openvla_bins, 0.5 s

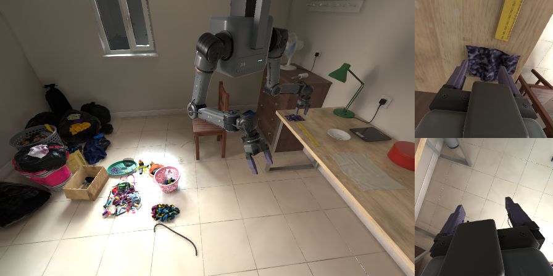R 253 130 816, 34 93 13, -81 36 -47, 94. L 800 -211 1523, 2 80 60, -100 6 -5, 71. Base. Camera 1607, 0 -80 -60

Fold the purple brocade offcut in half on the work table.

128 128 128 128 128 128 255 126 121 96 127 127 129 110 128 128 128
